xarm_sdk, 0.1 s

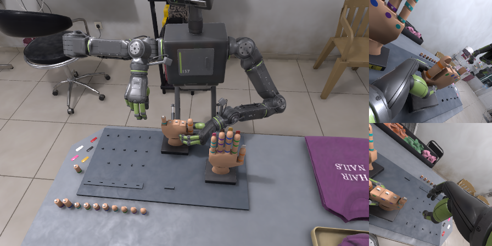R 407 -197 233, 3 -1 -100, 99 -13 4, 38, tips 15 20 124, 24 73 126, 6 73 125, -10 40 66, -21 39 60. L 410 -59 103, -9 -99 -15, -100 9 -1, 22, tips 15 -29 124, 24 -66 125, 5 -65 125, -11 -43 56, -22 -41 51. Base. Camera 1028 -11 871, -66 -4 -75, -2 100 -4
right.set_servo_cartesian([406.9, -197.3, 233.1, 178.0, 0.0, 82.3])
right.set_gripper_position(335)
right.move_thumb(15.3, 20.4, 124.2)
right.move_index(23.5, 73.2, 125.5)
right.move_middle(6.3, 73.3, 125.4)
right.move_ring(-9.7, 40.4, 66.3)
right.move_little(-21.1, 38.9, 59.9)
left.set_servo_cartesian([409.7, -58.5, 103.1, -174.8, -81.5, -100.3])
left.set_gripper_position(194)
left.move_thumb(14.8, -28.6, 123.8)
left.move_index(24.0, -65.5, 125.4)
left.move_middle(5.4, -65.5, 125.5)
left.move_ring(-10.6, -43.2, 56.0)
left.move_little(-22.4, -41.4, 50.7)
base.move(0.0, 0.0, 0.0)

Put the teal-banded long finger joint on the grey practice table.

right.set_servo_cartesian([404.7, -149.2, 232.2, 175.6, 0.7, 85.3])
right.set_gripper_position(339)
right.move_thumb(15.4, 20.1, 124.2)
right.move_index(23.4, 72.8, 125.7)
right.move_middle(6.2, 72.9, 125.4)
right.move_little(-20.9, 39.0, 60.0)
left.set_servo_cartesian([409.5, -58.4, 99.7, -176.5, -81.3, -98.7])
left.set_gripper_position(61)
left.move_thumb(15.9, -58.2, 112.8)
left.move_index(22.0, -49.4, 120.3)
left.move_middle(5.9, -51.2, 120.0)
left.move_ring(-10.8, -43.4, 55.9)
left.move_little(-22.0, -41.4, 50.6)
base.move(0.0, 0.2, 0.0)
